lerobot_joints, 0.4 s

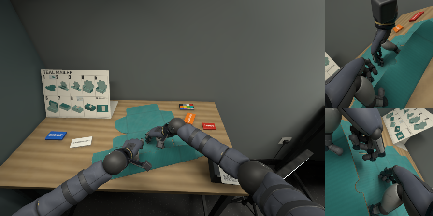R joints 52 9 -64 61 59 -50 -16, 602 51 877, 1 1 -100, 53 85 1, 79, tips 15 1 125, 21 95 125, 4 94 125, -12 95 122, -27 94 107. L joints 22 35 -48 112 5 -61 47, 523 119 913, 22 -5 -97, -95 20 -23, 24, tips 17 -20 106, 17 -73 107, 6 -44 74, -10 -40 66, -22 -39 60. Torso joints 800. Base. Camera 131 3 1522, 77 2 -64, 3 -100 0
{"right_j1.pos": 51.6, "right_j2.pos": 8.6, "right_j3.pos": -64.2, "right_j4.pos": 61.4, "right_j5.pos": 58.6, "right_j6.pos": -49.5, "right_j7.pos": -16.4, "right_grip.pos": 82, "right_thumb_x.pos": 15.4, "right_thumb_y.pos": 0.6, "right_thumb_z.pos": 124.6, "right_index_x.pos": 20.9, "right_index_y.pos": 94.7, "right_index_z.pos": 125.0, "right_middle_x.pos": 4.0, "right_middle_y.pos": 94.4, "right_middle_z.pos": 125.4, "right_ring_x.pos": -12.4, "right_ring_y.pos": 95.0, "right_ring_z.pos": 121.6, "right_little_x.pos": -27.3, "right_little_y.pos": 94.2, "right_little_z.pos": 107.3, "left_j1.pos": 22.0, "left_j2.pos": 34.6, "left_j3.pos": -48.5, "left_j4.pos": 112.0, "left_j5.pos": 4.9, "left_j6.pos": -61.4, "left_j7.pos": 47.4, "left_grip.pos": 25, "left_thumb_x.pos": 17.3, "left_thumb_y.pos": -19.7, "left_thumb_z.pos": 106.1, "left_index_x.pos": 16.6, "left_index_y.pos": -73.3, "left_index_z.pos": 107.3, "left_middle_x.pos": 6.1, "left_middle_y.pos": -43.6, "left_middle_z.pos": 74.3, "left_ring_x.pos": -9.9, "left_ring_y.pos": -40.4, "left_ring_z.pos": 66.2, "left_little_x.pos": -21.6, "left_little_y.pos": -39.3, "left_little_z.pos": 59.7, "t1.pos": 800.1, "forward.pos": 0.0, "left.pos": 0.0, "turn_left.pos": 0.0}

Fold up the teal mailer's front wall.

{"right_j1.pos": 50.5, "right_j2.pos": 8.7, "right_j3.pos": -64.1, "right_j4.pos": 59.7, "right_j5.pos": 59.6, "right_j6.pos": -47.8, "right_j7.pos": -19.0, "right_grip.pos": 87, "right_thumb_x.pos": 11.4, "right_thumb_y.pos": -2.4, "right_thumb_z.pos": 124.5, "right_index_x.pos": 20.9, "right_index_y.pos": 94.7, "right_index_z.pos": 124.9, "right_middle_x.pos": 4.1, "right_middle_y.pos": 94.5, "right_middle_z.pos": 125.2, "right_ring_x.pos": -12.5, "right_ring_y.pos": 95.0, "right_ring_z.pos": 121.6, "right_little_x.pos": -27.7, "right_little_y.pos": 95.5, "right_little_z.pos": 106.7, "left_j1.pos": 23.5, "left_j2.pos": 33.8, "left_j3.pos": -48.6, "left_j4.pos": 109.4, "left_j5.pos": 6.9, "left_j6.pos": -61.3, "left_j7.pos": 46.1, "left_grip.pos": 23, "left_thumb_x.pos": 14.3, "left_thumb_y.pos": -21.7, "left_thumb_z.pos": 106.0, "left_index_x.pos": 16.0, "left_index_y.pos": -73.4, "left_index_z.pos": 107.5, "left_middle_x.pos": 6.1, "left_middle_y.pos": -43.7, "left_middle_z.pos": 74.7, "left_ring_x.pos": -10.1, "left_ring_y.pos": -40.2, "left_ring_z.pos": 66.1, "left_little_x.pos": -21.3, "left_little_y.pos": -39.3, "left_little_z.pos": 59.8, "t1.pos": 799.3, "forward.pos": 0.0, "left.pos": 0.0, "turn_left.pos": 0.0}
